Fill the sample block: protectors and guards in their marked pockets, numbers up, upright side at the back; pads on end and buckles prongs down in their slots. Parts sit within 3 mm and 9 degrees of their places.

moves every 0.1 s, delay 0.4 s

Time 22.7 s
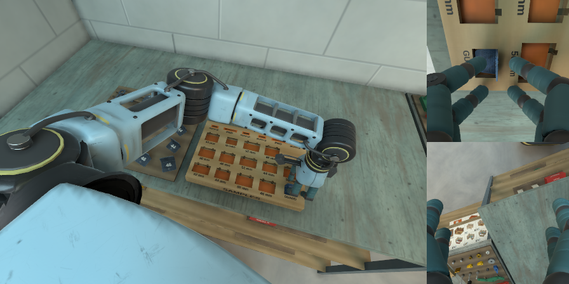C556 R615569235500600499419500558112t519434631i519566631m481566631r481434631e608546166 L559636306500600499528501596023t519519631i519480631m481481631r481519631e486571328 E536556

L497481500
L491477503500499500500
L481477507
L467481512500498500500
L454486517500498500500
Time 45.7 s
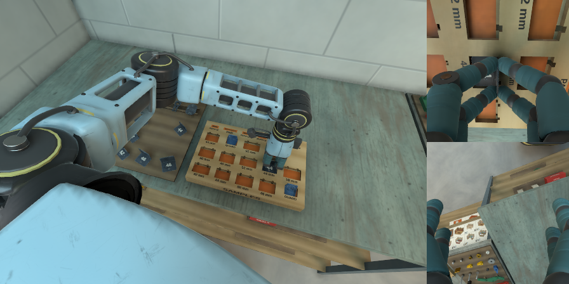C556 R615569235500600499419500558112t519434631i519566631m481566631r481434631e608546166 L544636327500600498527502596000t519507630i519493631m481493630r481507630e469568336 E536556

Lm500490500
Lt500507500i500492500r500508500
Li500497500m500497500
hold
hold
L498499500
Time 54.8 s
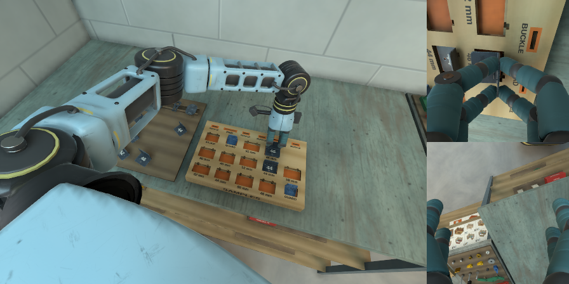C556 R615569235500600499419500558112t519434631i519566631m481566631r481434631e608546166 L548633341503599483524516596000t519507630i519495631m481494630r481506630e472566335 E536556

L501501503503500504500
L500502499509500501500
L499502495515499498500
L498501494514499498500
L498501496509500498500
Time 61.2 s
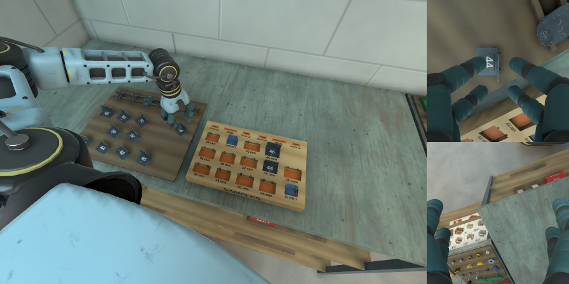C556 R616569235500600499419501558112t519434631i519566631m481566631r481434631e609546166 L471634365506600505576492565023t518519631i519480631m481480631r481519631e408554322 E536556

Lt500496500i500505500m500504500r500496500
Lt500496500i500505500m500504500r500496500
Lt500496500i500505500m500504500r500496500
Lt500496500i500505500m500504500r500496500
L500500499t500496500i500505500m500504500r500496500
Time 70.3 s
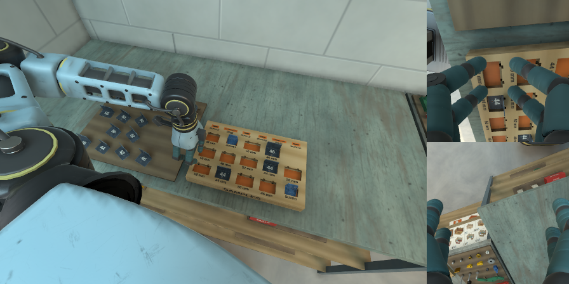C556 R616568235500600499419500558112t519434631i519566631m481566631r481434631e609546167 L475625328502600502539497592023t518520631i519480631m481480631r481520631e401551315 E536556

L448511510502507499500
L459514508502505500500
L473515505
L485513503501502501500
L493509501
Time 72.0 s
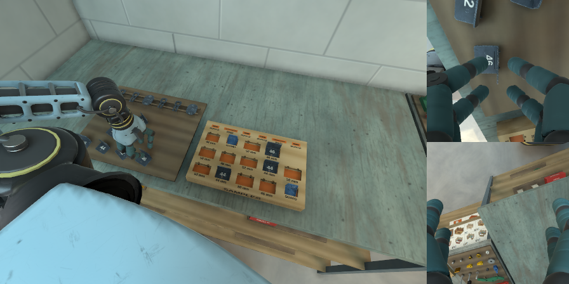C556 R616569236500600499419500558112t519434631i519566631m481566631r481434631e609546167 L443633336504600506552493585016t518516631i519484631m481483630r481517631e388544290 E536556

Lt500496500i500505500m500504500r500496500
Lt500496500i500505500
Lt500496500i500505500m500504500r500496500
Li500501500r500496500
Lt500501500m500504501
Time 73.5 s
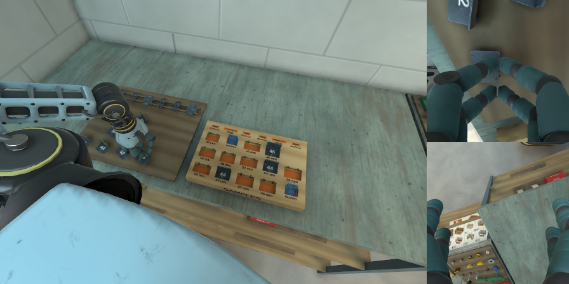C556 R616568236500600499419501558112t519434631i519566631m481566631r481434631e609546167 L444633336504600506552493585000t518507630i519494631m481493630r481506630e389543290 E536556

L558486485496495500500
L564493484495495500500
L567497482495495500500
L568499482495495500500
L567499481495494500500
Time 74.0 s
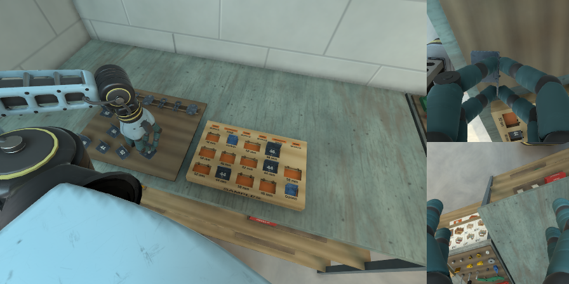C556 R616568236500600499419501558112t519434631i519566631m481566631r481434631e609546167 L458622332503600503549496587000t518507630i519494631m481493630r481506630e391546298 E536556

L567499481496494499500e558513555
L567499481496494499500e563511549
L567499482496494499500
L567500482495494499500
L568500482495494499500
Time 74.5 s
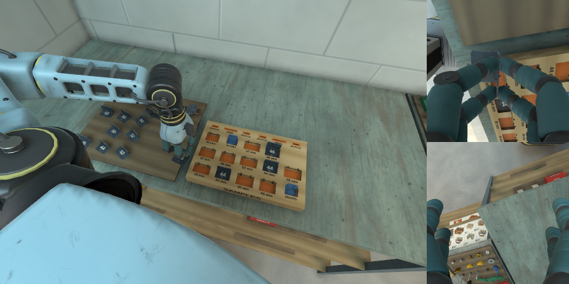C556 R616568236500600499419501558112t519434631i519566631m481566631r481434631e609546167 L485621325503600497542502591000t518507630i519494631m481493630r481506630e409553322 E536556

L568500482495495499500
L568499482495495499500t500488494i500520489m500516492r500485492
L566500482496495499500
L562505483496495499500
L555511485497495499500
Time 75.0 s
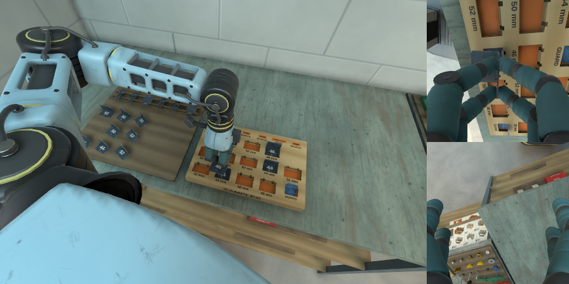C556 R616568235500600499419501558112t519434631i519566631m481566631r481434631e609546167 L510621319503600491535507593000t518507630i519494631m481493630r481506630e436556337 E536556

L541519489497496499500
L527524493
L513523497
L505518499
L501511500
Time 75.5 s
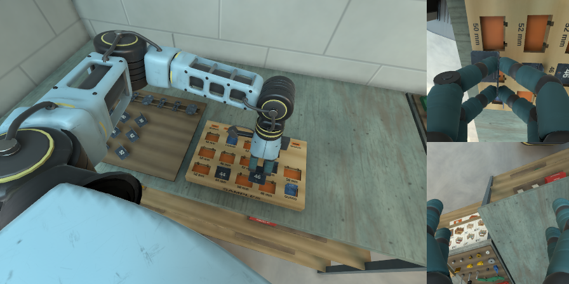C556 R615568235500600499419501558112t519434631i519566631m481566631r481434631e608546167 L535623313503599486529513595000t518507630i519494631m481493630r481506630e461561339 E536556

hold
hold
hold
hold
L498501501499498501500
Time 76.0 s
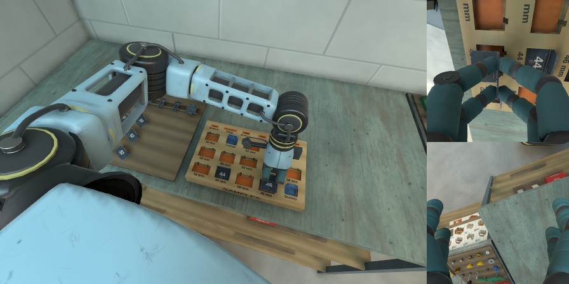C556 R615568235500600499419500558112t519434631i519566631m481566631r481434631e608546166 L540630311504599484527514595000t518507630i519494631m481493630r481506630e464564337 E536556

L498503501497497502500t500487494i500521488m500515493r500485493
L498504501
L498505500
L498504500
L497503501
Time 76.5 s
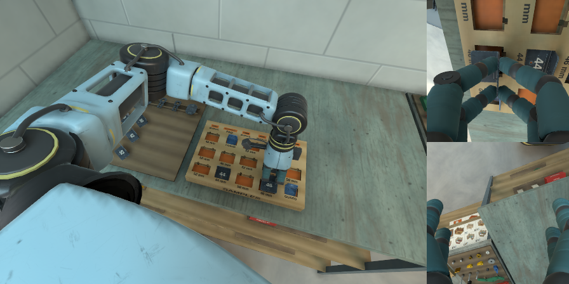C556 R616568235500600499419500558112t519434631i519566631m481566631r481434631e608546167 L540631311503598483525516595000t518507630i519494631m481493630r481506630e464565337 E536556

L497502501500501500500
L497502502499501501500
L498502502499501503500
L500501502500501504500
L501501503501501505500
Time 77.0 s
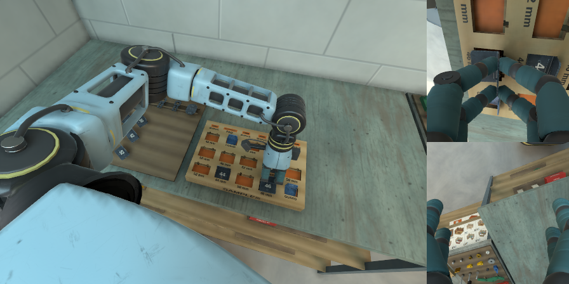C556 R615568235500600499419500558112t519434631i519566631m481566631r481434631e608546166 L540633312503598482525517595000t518507630i519494631m481493630r481506630e464565337 E536556

L501502503503501504500
L500502499510500501500
L499502495516499498500
L499501494514500497500
L499501496509500498500
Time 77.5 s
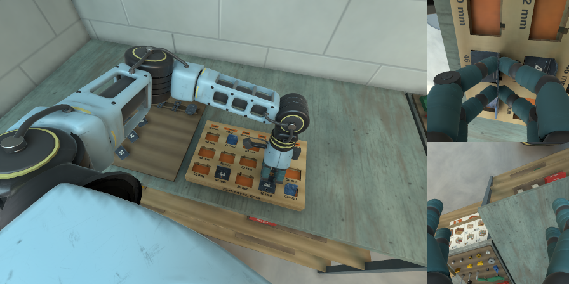C556 R615568235500600499419500558112t519434631i519566631m481566631r481434631e608546167 L540633313497598482525518595000t518507630i519494631m481493630r481506630e467566337 E536556

hold
hold
hold
L498499500
Lt500490495i500516491m500511494r500489494
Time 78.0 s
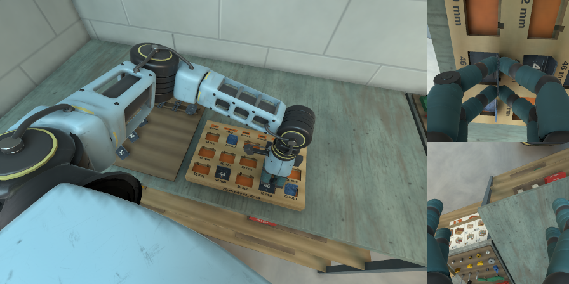C556 R615568235500600499419500558112t519434631i519566631m481566631r481434631e608546167 L540634312499600497525503597000t518507630i519494631m481493630r481506630e469564337 E536556

Lt500497498i500506497m500504498r500496498
Lt500501500i500499500m500499500r500501500
Lt500503500i500497500m500497500r500503500
Lt500505500i500495500m500495500r500505500
Lt500512500i500487500m500488500r500512500
Lt500510500m500490500
Li500492500
Lm500497500
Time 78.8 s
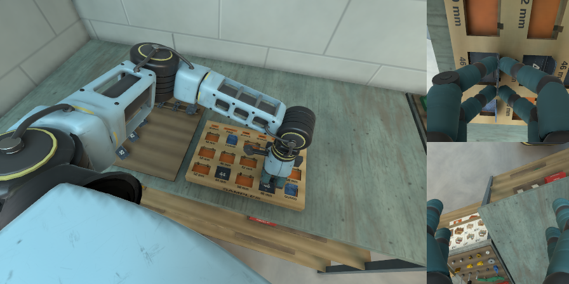C556 R615568235500600499419500558112t519434631i519566631m481566631r481434631e608546167 L540634312499600497525503597002t518510631i519491631m481490631r481509631e469564337 E536556

hold
hold
L499499500
L499498500
L499497500
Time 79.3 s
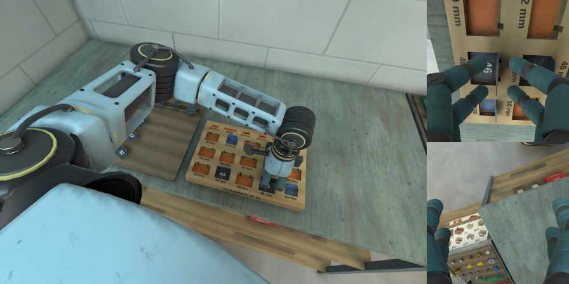C556 R615568235500600499419500558112t519434631i519566631m481566631r481434631e608546167 L540634312499600497525503597023t518520631i519481631m481481631r481520631e469564337 E536556

L499496500
L499494500
L498490500
L497485500
L493481501500501500500
L484480505500502500500e485487505
L473482511501504500500
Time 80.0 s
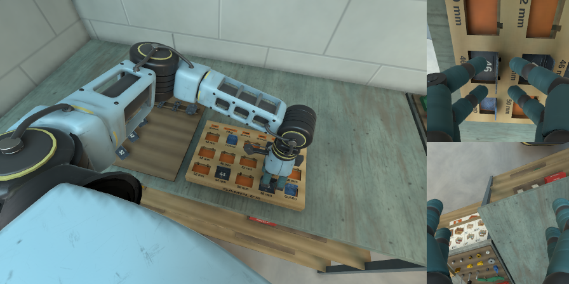C556 R615568235500600499419500558112t519434631i519566631m481566631r481434631e608546167 L540632312499600497525503597023t518520631i519481631m481481631r481520631e469563337 E536556

L459487517501506499500
L448493521501507499500
L441496524501508499500
L437498525501509500500
L436499525501509500500
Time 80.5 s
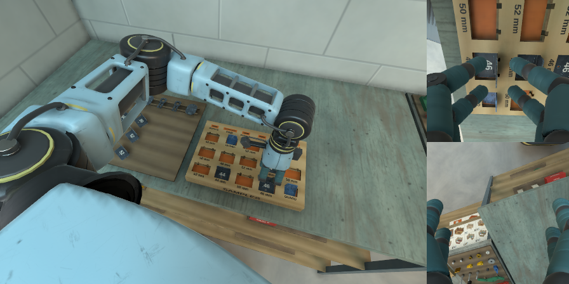C556 R615569235500600499419500558112t519434631i519566631m481566631r481434631e608546166 L535626314500600498528502596023t518520631i519481631m481481631r481520631e461559339 E536556

L435500526502509500500
L435500526502509500500
L435500526502510500500
L435500526502510500500
L434500526502510499500
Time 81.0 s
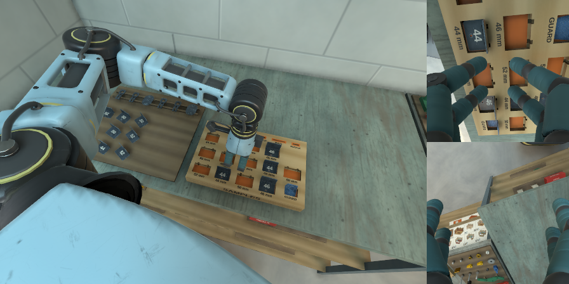C556 R616569235500600500419500558112t519434631i519566631m481566631r481434631e608546166 L512625324501600499538500592023t518520631i519481631m481481631r481520631e434556337 E536556

L435500526501509499500
L435500526501509500500
L435499526502509500500
L435499526502509500500e464491455
L435499526502509499500e469493456
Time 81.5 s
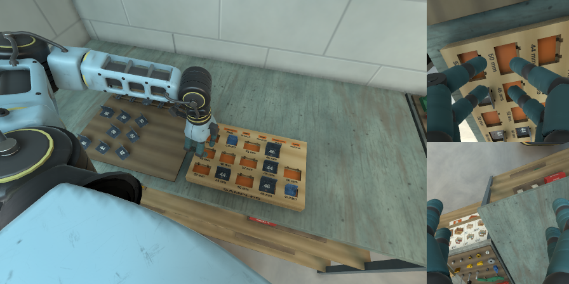C556 R616569235500600499419500558112t519434631i519566631m481566631r481434631e609546166 L484625336503600502552497586023t518520631i519481631m481481631r481520631e409553322 E536556

L435500526502509499500e474494458
L435500526502510499500e479497462
L436502525502510500500e485496468
L439505524502509500500e490497476
L443509522502508500500e493497482
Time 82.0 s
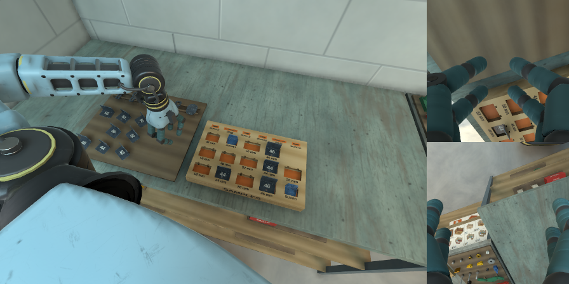C556 R616568236500600499419500558112t519434631i519566631m481566631r481434631e609545167 L461624345505600503561495579023t518520631i519481631m481481631r481520631e394548304 E536556

L453513518502507500500e495499488
L464517513502505500500
L477516508
L487514504
L494509501
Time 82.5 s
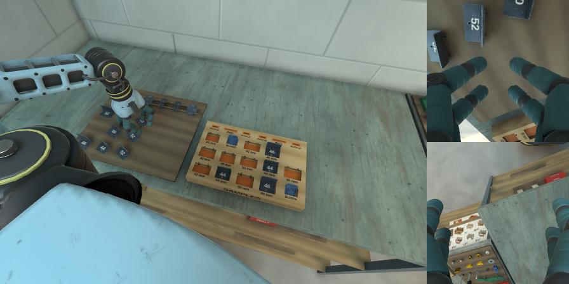C556 R616569236500600499419500558112t519434631i519566631m481566631r481434631e609546167 L436627356506600504570493571023t518520631i519481631m481481631r481520631e390548295 E536556

hold
hold
hold
L500500499500501500500
hold
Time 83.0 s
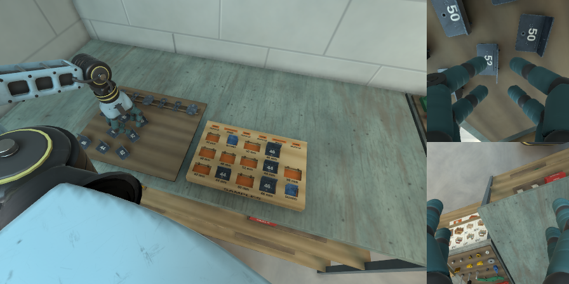C556 R616569236500600499419501558112t519434631i519566631m481566631r481434631e609546167 L429632358507600505572492568023t518520631i519481631m481481631r481520631e390548295 E536556

hold
hold
hold
hold
L500499499
L501499499
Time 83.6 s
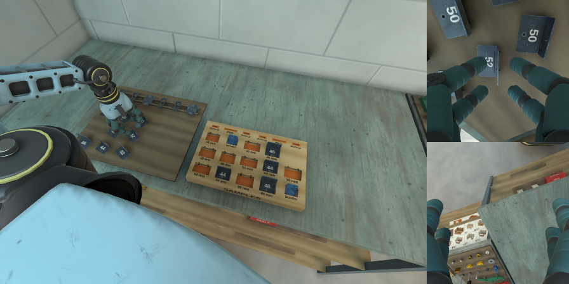C556 R616569236500600499419501558112t519434631i519566631m481566631r481434631e609546167 L429633358506600505573492568023t518520631i519481631m481481631r481520631e390548295 E536556

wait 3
L500507499501500500500t500496500i500505500m500504500r500496500
L501514498
L501518499i500505500
L501517499t500496500i500505500m500504500r500496500
Lt500496500i500505500m500504500r500496500
L500506499i500505500r500496500
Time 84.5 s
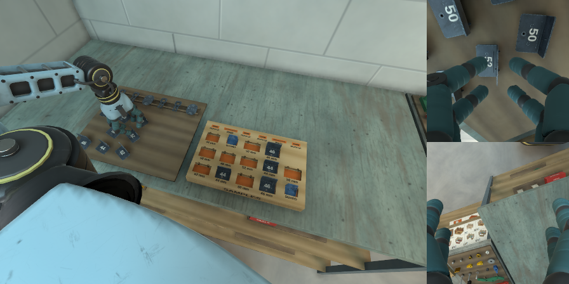C556 R616569236500600499419501558112t519434631i519566631m481566631r481434631e609546167 L429635358506600505573492568016t518517631i519484631m481483631r481517631e390548296 E536556

Lt500496500i500505500m500504500r500496500
Lt500496500i500505500m500504500r500496500
Lt500496500i500505500r500496500
Lt500496500i500504500m500504500r500496500
Lt500496501i500501500m500504501r500496501
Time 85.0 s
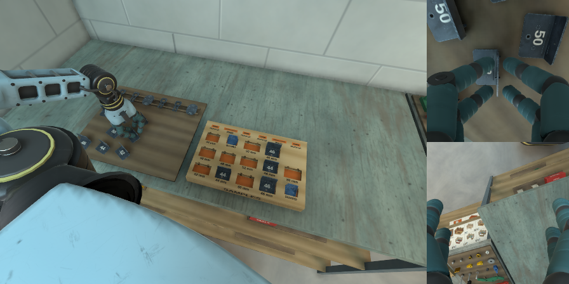C556 R616569236500600499419501558112t519434631i519566631m481566631r481434631e609546167 L430639358506600506573491568004t518511631i519491631m481488631r481512631e391548298 E536556

L500499499t500501500m500504500r500496500
L500497499t500499500i500502499m500501500r500498500
L500494500t500494497i500510495m500507496r500493496
L500488500t500489495i500517492m500514493r500486493
L501481499t500487493i500521489m500519490r500482490
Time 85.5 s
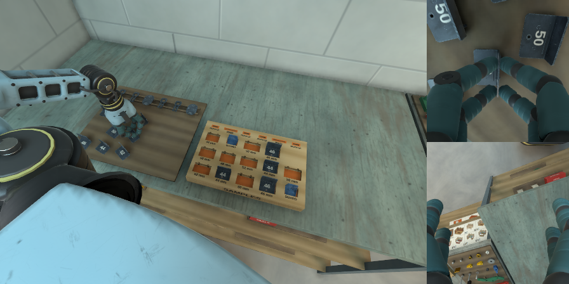C556 R616569236500600499419501558112t519434631i519566631m481566631r481434631e609546167 L430639358506600506573491568000t518509632i519493632m481492632r481508632e391548298 E536556

L505472498m500518490
L511465497500499500500t500488494
L524465496499496500500m500517491e500502500
L539469495497494501500
L553478493496492501500
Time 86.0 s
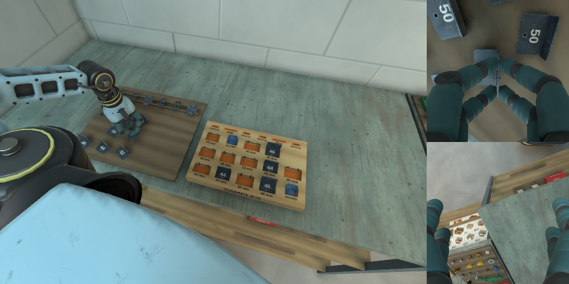C556 R616569236500600499419501558112t519434631i519566631m481566631r481434631e609546167 L431632358506600506573491568000t518507630i519495631m481494630r481506630e390547296 E536556

L563486492495491501500
L568493491495490501500
L570497490495489501500
L571499490495489500500
L571500490495489500500
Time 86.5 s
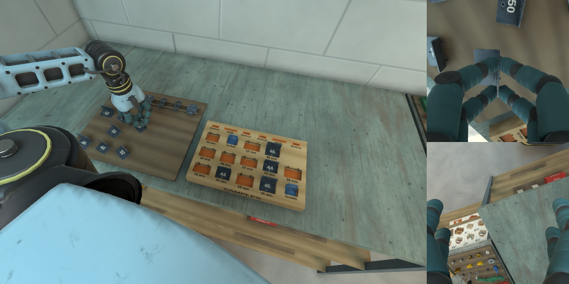C556 R616568236500600499419501558112t519434631i519566631m481566631r481434631e609546167 L446623357505600503567494574000t518507630i519495631m481494630r481506630e393548301 E536556

L571499490495489500500
L572499490495489500500e549505545
L571499489495489501500e553504541
L571499490496489501500
L571499490496489501500
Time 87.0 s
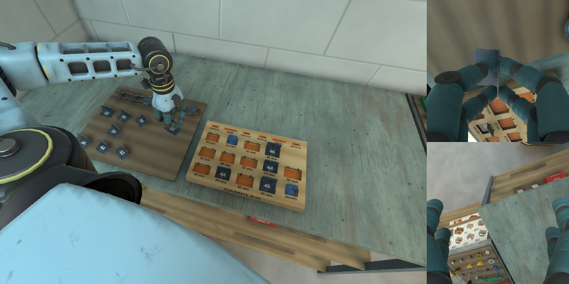C556 R616568236500600499419501558112t519434631i519566631m481566631r481434631e609546167 L474622353504600497555501583000t518507630i519495631m481494630r481506630e406551320 E536556

L571499490496489500500
L571500490496489500500
L570501490496489500500
L566505490496489500500
L559510491496490500500
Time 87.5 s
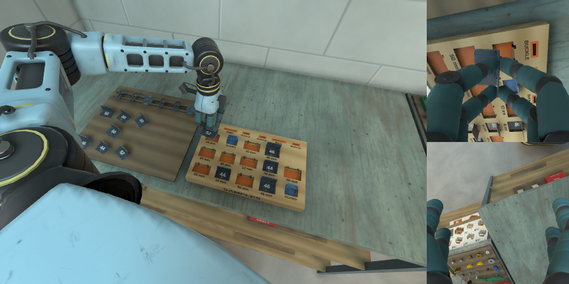C556 R616569235500600499419501558112t519434631i519566631m481566631r481434631e609546166 L506622349503599490541508591000t518507630i519495631m481494630r481506630e429553335 E536556

L544518493497493499500
L530523496498495499500
L515523498
L506519499
hold
